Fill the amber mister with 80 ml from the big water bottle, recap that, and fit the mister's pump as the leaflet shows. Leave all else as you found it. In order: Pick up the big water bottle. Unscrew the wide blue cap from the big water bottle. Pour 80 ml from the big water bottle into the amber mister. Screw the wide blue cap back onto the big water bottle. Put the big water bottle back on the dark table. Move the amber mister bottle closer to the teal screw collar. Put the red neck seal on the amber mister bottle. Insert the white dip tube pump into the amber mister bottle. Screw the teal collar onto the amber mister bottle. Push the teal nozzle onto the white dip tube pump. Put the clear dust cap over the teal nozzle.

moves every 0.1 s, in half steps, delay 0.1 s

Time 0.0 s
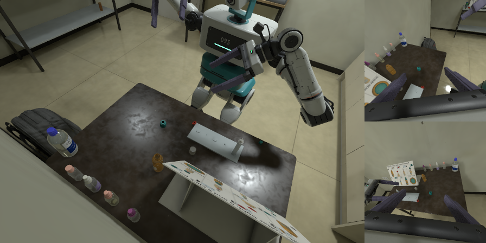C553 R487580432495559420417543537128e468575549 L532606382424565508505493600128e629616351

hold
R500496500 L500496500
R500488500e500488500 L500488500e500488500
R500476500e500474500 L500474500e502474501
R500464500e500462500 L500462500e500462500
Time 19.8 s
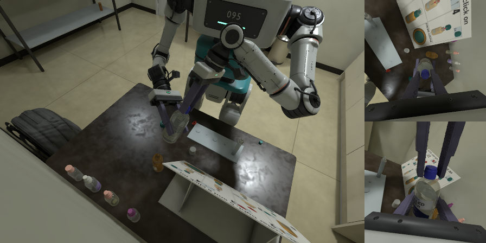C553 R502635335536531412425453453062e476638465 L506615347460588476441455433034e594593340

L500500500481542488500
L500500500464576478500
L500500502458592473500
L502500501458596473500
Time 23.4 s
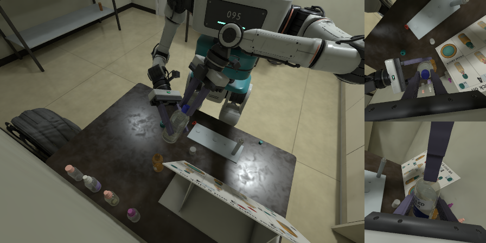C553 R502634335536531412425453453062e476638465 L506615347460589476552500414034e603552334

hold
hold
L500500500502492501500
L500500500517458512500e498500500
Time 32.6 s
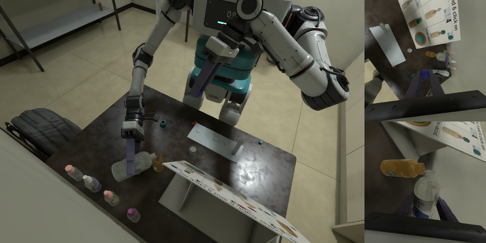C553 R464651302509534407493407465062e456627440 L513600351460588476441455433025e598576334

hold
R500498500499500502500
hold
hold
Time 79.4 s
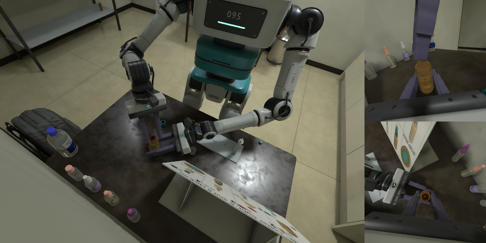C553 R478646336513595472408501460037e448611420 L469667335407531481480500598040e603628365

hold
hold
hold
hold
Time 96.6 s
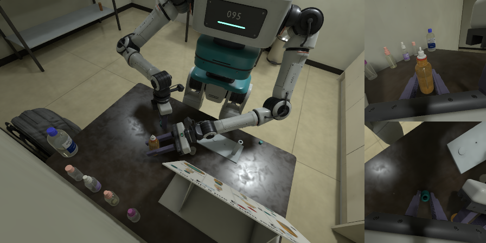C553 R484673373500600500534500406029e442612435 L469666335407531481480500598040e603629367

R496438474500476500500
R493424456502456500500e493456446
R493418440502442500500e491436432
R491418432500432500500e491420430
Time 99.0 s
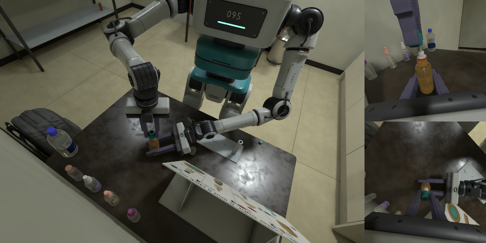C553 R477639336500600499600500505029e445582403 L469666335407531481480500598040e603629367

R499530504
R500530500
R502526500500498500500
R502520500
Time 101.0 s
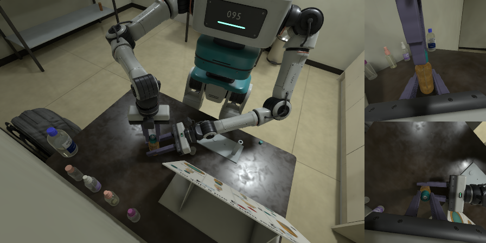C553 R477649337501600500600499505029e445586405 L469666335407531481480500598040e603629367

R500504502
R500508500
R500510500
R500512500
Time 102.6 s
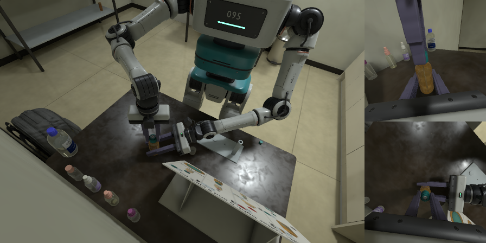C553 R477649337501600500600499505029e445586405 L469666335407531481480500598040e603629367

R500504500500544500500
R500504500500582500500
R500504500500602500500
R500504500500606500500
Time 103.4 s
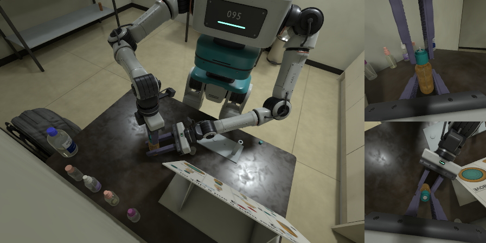C553 R477649337501600499540499409029e446589406 L469666335407531481480501598040e603629367

R498504500502606500500
R498504500500606500500
R499504502500606500500
R499504502502606500500e511522503
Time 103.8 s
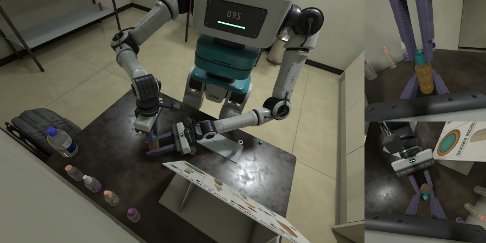C553 R477649337500600499463499407029e448592406 L469666335407531481480501598040e603629367

R499504502501606498500
R499504502501606498500
R500504502502606500500
R500504502502606500500e500502500
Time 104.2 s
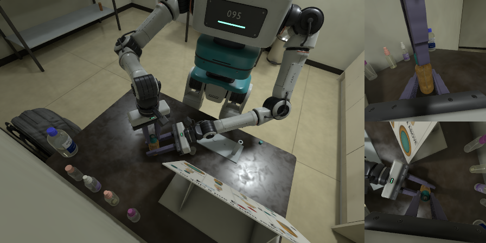C553 R477649337500600499408500461029e450596406 L469666335407531480480501598040e603629367

R500504502501604498500
R499504502500604498500e496498501
R500504502501606498500
R500504502501606498500e500504502
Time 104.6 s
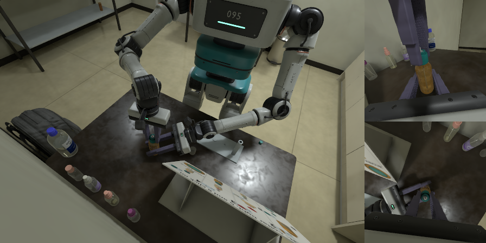C553 R477649337500600499407500537029e450597406 L469666335407531480480501598040e603629367

R500504502500606500500e499502502
R500504502500606500500
R500504500500604498500e499502502
R500504500500604498500
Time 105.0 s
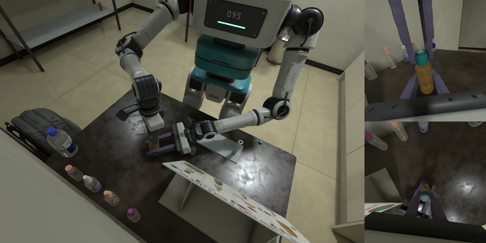C553 R477649337500600500462500592029e451597406 L469666335407530480480501598040e603629367

R500504500500606498500e500504502
R500504500500606500500e496496501
R500504500500606500500
R500504500500598498514
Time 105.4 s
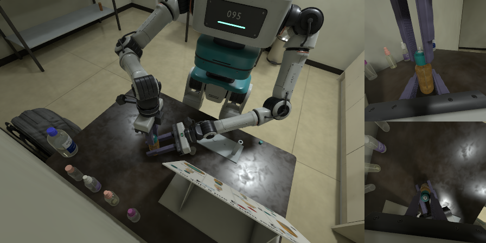C553 R477650337500600500539500592029e450597406 L469666335407530480480501598040e603629367

R500504500500560498508
R500502500500522500500
hold
hold
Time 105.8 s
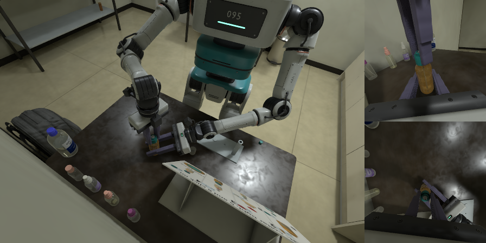C553 R477650337501600500570500571029e451599406 L469666335407530481480500598040e603629367

hold
hold
hold
R500500500500492500500
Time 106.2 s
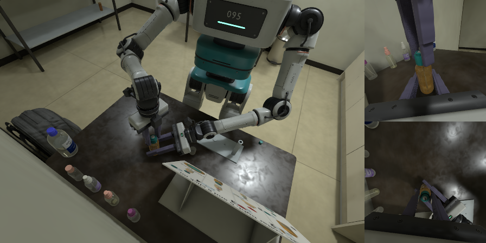C553 R477650337501600500570500571037e451599406 L469666335407531480480500598040e603629367

R500500500500454500500
R500500500500416500500
R500500500498398500500
R500500500498394500500
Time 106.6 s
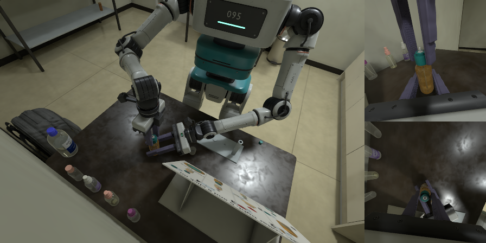C553 R477650337500600500534500594037e450597406 L469666335407531480480500598040e603629367

R500498500500392500500
R500500500500392500500
R500500500500394500500
R500500500500394500500
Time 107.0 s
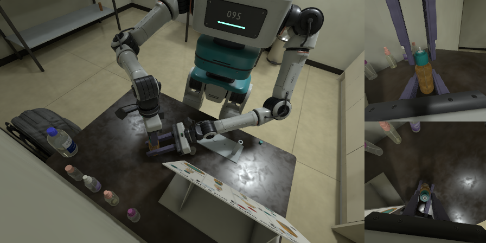C553 R477650337500600500455500589037e448593406 L469666335407530480480500598040e603629367

R500500498498394500500
R500500500498402499500
R500500500500438498500
R500500500500478500500
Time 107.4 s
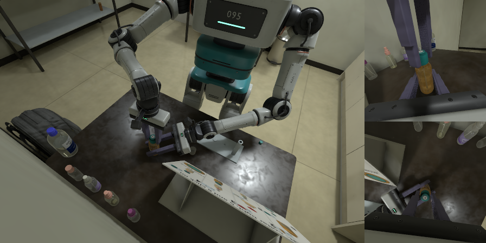C553 R477650337501600499407501536037e446590406 L469666335407531480480500598040e603629367

hold
hold
R500500500500456500500
R500500500500410500500
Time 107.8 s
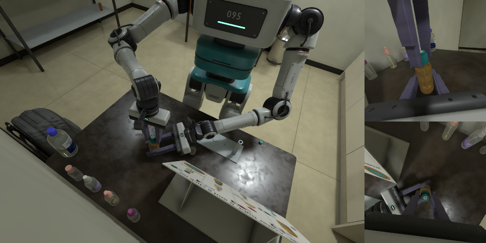C553 R477650337501600500404501528037e446589406 L469666335407531480480500598040e603629367

R500500500500396500500
R500500500500394500500
R498500500500394500500
R500500500500394500500
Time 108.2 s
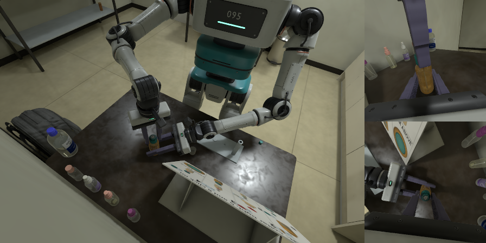C553 R477650337501600500413500451037e445587405 L469666335407530480480500598040e603629367

R500500500498394500500
R500500500500394500500
R500498500500394500500
R502500500500392500500
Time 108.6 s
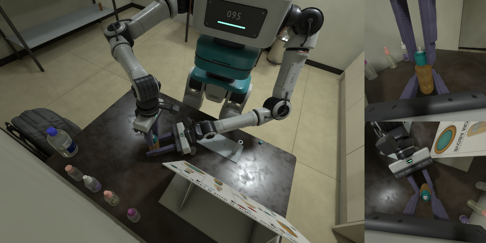C553 R477650337500600500474500403037e444584405 L469666335407531480480500598040e603629367

R500500500500392500500
R500500500500394500500
R500500500500394500500
R500500500500400500500
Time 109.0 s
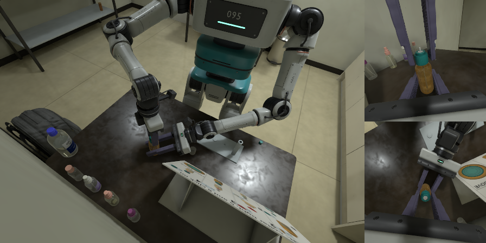C553 R477650337500600500552500415037e444582405 L469666335407530480480500598040e603629367

R498500500500438500500
hold
R500500500500498500500
R500500500500500500487
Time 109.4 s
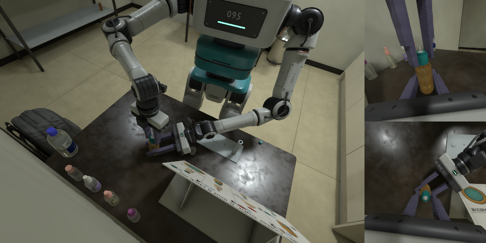C553 R477650337500600500580500440037e444580405 L469666335407531480480500598040e603629367

hold
hold
hold
hold
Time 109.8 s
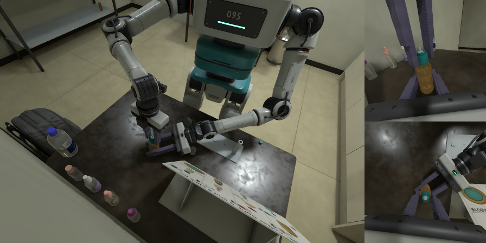C553 R477650337501600500580499440030e444580405 L469666335407530481480500598040e603629367

hold
R500500500500508500500
R500500500500546500500
R500500500500586500500e502514501
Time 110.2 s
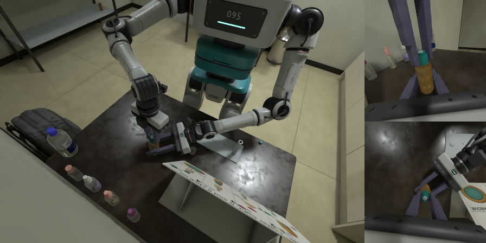C553 R477650337501600500576499435029e444581405 L469666335407531481480500598040e603629367

R500500500500602500500
R500500500502606500500
R498500500502606500500
R498500500500606500500
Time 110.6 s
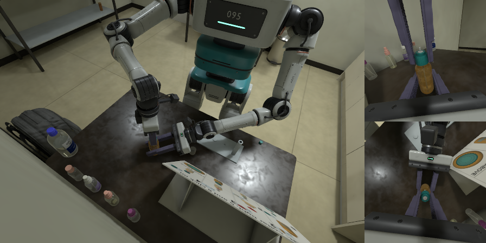C553 R477650337501600500509500400029e444583405 L469666335407531481480500598040e603629367

R499500502500606500500
R500500502502608500500
R500500500502608500500
R500500502502606500500
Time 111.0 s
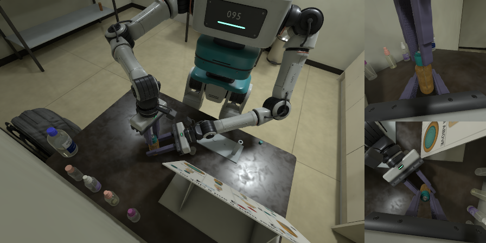C553 R477650337501600499434500424029e445585405 L469666335407531481480501598040e603629367

R500500502502606500500
R500500502502606500500
R500500502502606500500
R500500502500606500500
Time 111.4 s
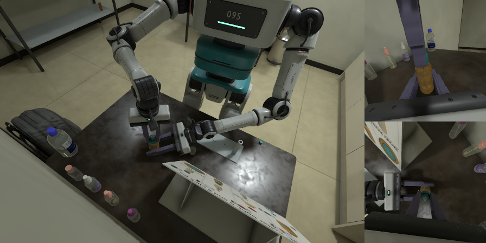C553 R477650337500600500400500495029e446588405 L469666335407531481480501598040e603629367

R500500502500608500500
R500500502501608498500e509522502
R500500502501606498500
R500500502502606500500
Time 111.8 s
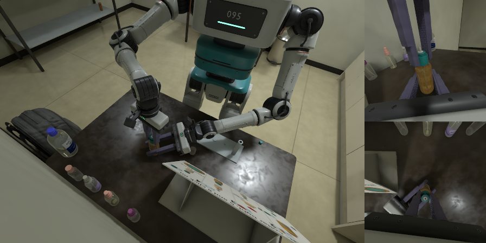C553 R477650337501600499427501569029e447591406 L469666335407531481480501598040e603629367

R502500501502606500500
R502500500500606500500
R500500500500606500500
R500500500500608498500
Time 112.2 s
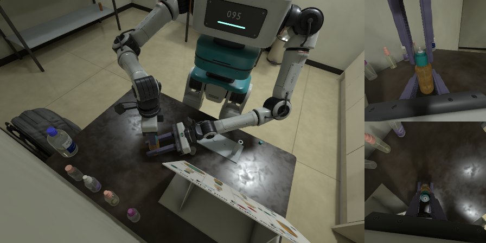C553 R477650337500600500498500600029e449595406 L469666335407530481480501598040e603629367

R500500500500610498500
R500500500502604500500
R500500500500568500500
R500502500500528500500
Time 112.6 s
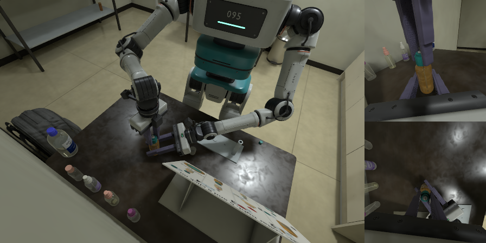C553 R477650337501600500565499576030e450598406 L469666335407531482481500598040e603627364

hold
hold
R500502500500502502515
R498502500500502500514
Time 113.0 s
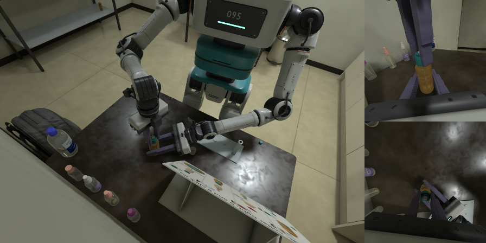C553 R477650337501600499569500572029e451599406 L469666335407531482481500598040e603628366

hold
hold
R500502500
hold
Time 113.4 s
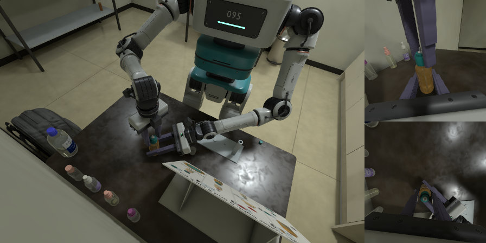C553 R477651337501600499570500572043e451599406 L469666335407531481480500598040e603629367

hold
hold
L500500500500500500524
hold
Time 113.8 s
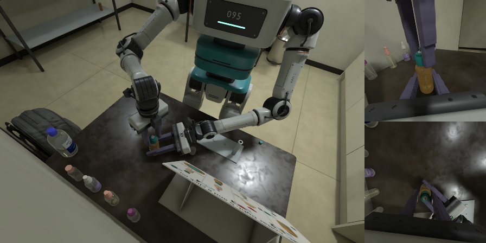C553 R477651337501600499570500572043e451599406 L469666335407531480480500598040e603629367

hold
hold
hold
hold
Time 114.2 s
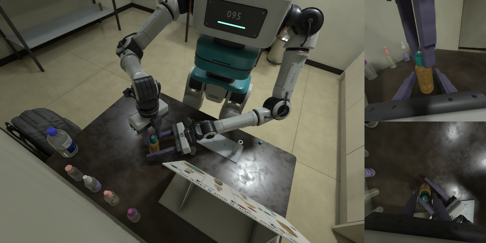C553 R477651337501600499570500572043e451599406 L469666335407531480480500598064e603629367

hold
hold
R500480500 L516494504
R500460500500498500529 L535490508
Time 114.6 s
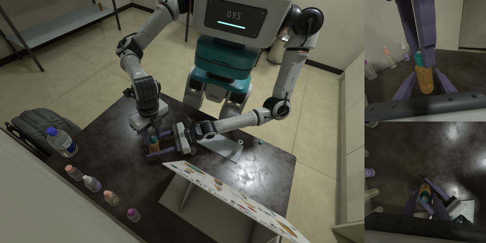C553 R477650337501600500570500572043e451599406 L470666335407531480480500598064e603629367

R500450500497486497500 L546486511
R502452501494472491500 L548484511500500500474
R502460501490456484500 L549484516
R502468501484442479500 L553484524500502498500
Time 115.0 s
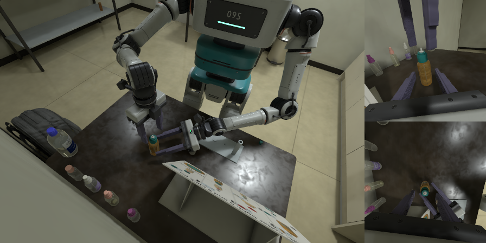C553 R478640337506600496558500581072e448595406 L480663337407531480479500598062e613631370

R501476506478436479500e459490541 L564484540500502494500
R500480510475436482500e457492550 L576482555501504489500
R497488513469436483500 L595482557502506485500
R497500513466438486500 L609486547502506483500e601468508
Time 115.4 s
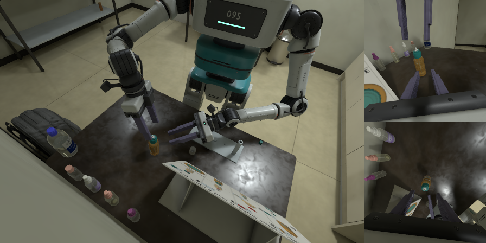C553 R478635339524596486515510598072e441593414 L495659347409537483482501598038e627633376

R497506511461440491500 L616490537501506481500
R496510509457442494500 L621492529503508481500
R496512509454444497500 L623496523503508479500
R498514507451446500500 L625500514503508479500
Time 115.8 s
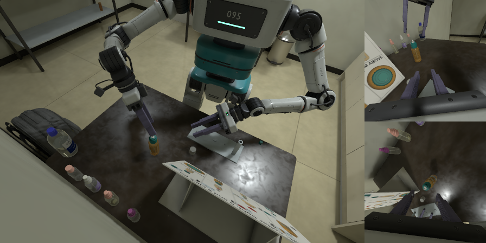C553 R477636341539588472473540588072e435597428 L521657354414550487486502599038e650623377

R497514505448450505500 L626502510503508479500
R497514503446452507500 L627504505503508479500
R497516503445454512500 L628506501505508478500
R497518503442458517500 L629510496505506478500
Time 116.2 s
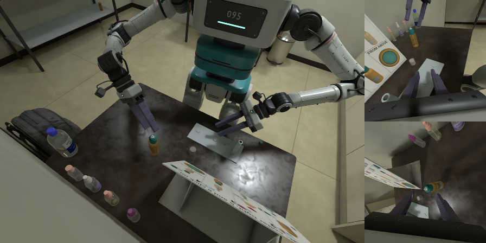C553 R476639342549576456443566550072e432601443 L549657356423563493492502600038e671599375

R499516502441462521500 L628512493503506479500
R498516500440464523500 L628514491501506479500
R496518499441468527500 L625518487501506481500
R496520501439472530500 L620520486502506483500
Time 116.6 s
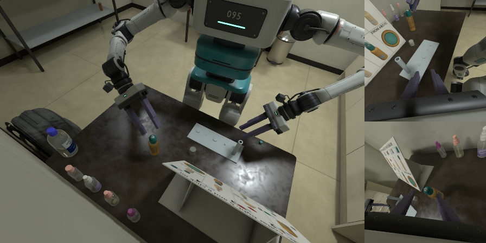C553 R476643342552561440424565500072e433605456 L577660354434575497497502600038e680570376

R498520500440474534500 L604518486503504487500
R498524499441476535500 L583514487501504489500
R497530497442482539500 L558510492500504492500
R496536499444486541500 L536506495
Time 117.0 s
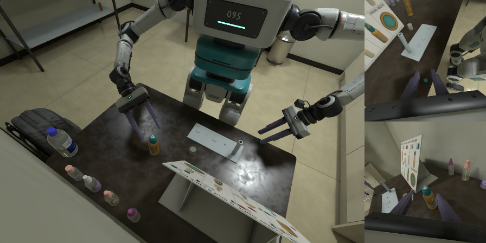C553 R475648342551544426415535462072e437610466 L598663352441581500500500600038e682555380

R498550499453490535500 L516504498501500498500
R501560496465494525500
R503550495481496515500
R503532495
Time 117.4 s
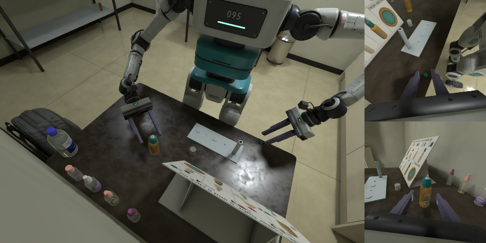C553 R475659342548531418413502451072e450623471 L601664351442582500501500600038e682554380

R501518498
R500508500
R500504500
hold
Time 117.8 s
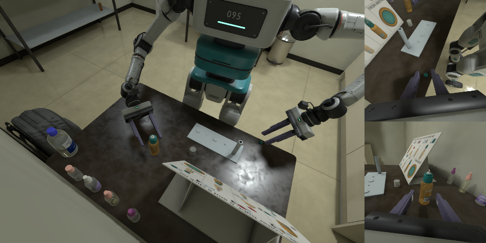C553 R475662341547531418413500450072e453626470 L601664351442582500501500600038e682554380

hold
hold
hold
R508504483 L498512500
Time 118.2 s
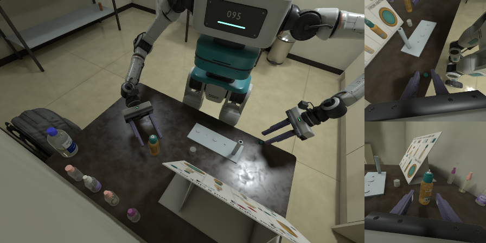C553 R475662341547531418413500450072e453626470 L601664351442582501501500600038e682554380

R518510465 L494524500500502498500
R524514457 L491530498
R525514459 L491526498
R519512468 L494520500
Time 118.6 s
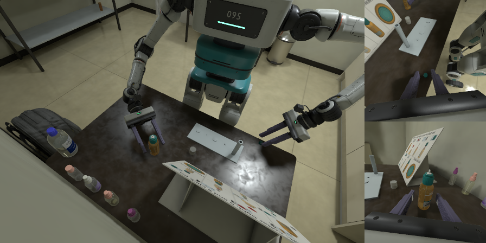C553 R479665334548531418413500450072e455628464 L600669351443582501502500600038e682558379

R511508479 L494516500
R506506490
hold
R500500500 L502500500
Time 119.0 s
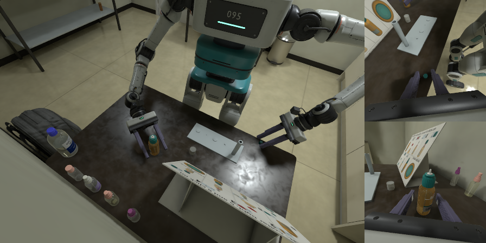C553 R481666330548531418413500450072e457629459 L598672351443582501502500600038e681562378

R500500500500500500463 L500500500500500500471
hold
L500500500
hold
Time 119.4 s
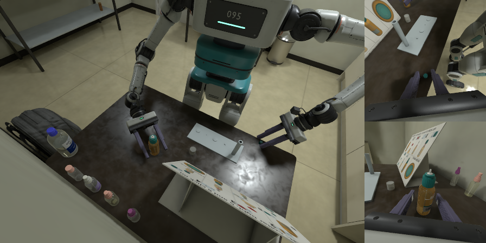C553 R481666330547531418413500450072e457629459 L598672351443582501502500600027e681562378

hold
hold
hold
hold
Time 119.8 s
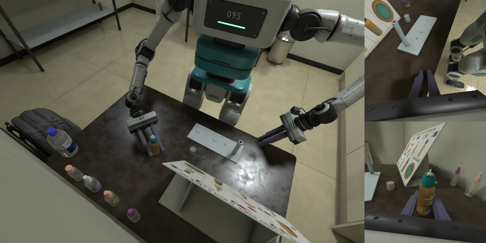C553 R481666330547531418413500450041e457629459 L598672351443582501502500600013e681562378

L498482500
L492462500
L464452497500498500500
L432448492
